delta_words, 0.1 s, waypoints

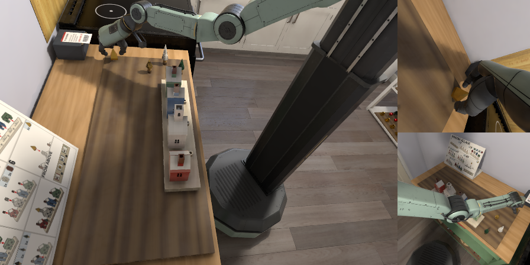R -285 644 913, -12 91 41, -96 0 -28, 28, tips 20 24 149, 20 89 150, 8 53 90, -13 49 80. Base. Camera 695, 12 78 61, 99 -15 0

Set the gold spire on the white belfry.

R down 2 cw 1 close 1t500500500i500500500m500500500r500499500
